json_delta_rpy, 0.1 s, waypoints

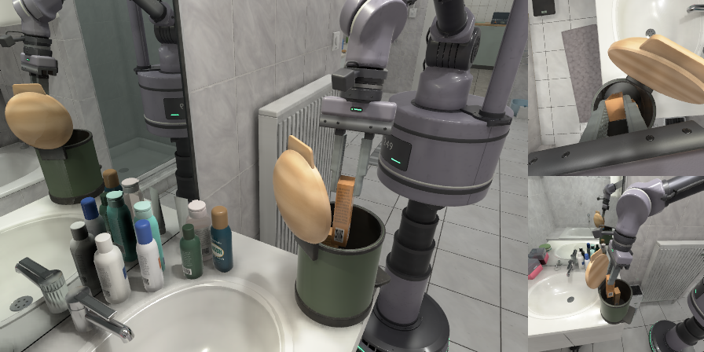R 531 400 293, 14 18 -97, 80 -60 0, 26. Camera 795 865 586, -22 -86 -47, -97 25 0

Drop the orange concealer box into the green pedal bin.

{"arm": {"position": {"x": 0.1, "y": 0.0, "z": -96.9}, "rotation": {"roll": 0.2, "pitch": -0.2, "yaw": -0.1}, "grip": 0.18}}
